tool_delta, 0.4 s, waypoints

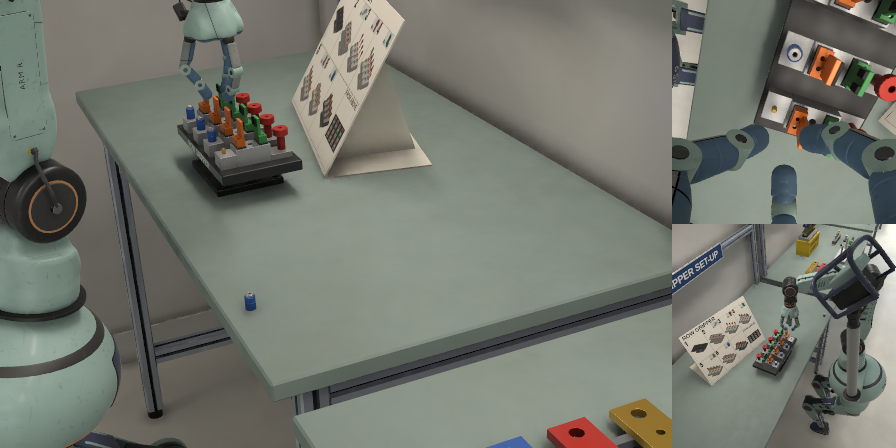R -220 534 1643, -1 100 0, 98 1 20, 25, tips 0 -20 147, 17 10 147, -18 10 147. Base. Camera 724, -3 43 90, 100 6 0

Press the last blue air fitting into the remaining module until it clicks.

R404533530500499562499t500500500i500500500m500500500 B500500500
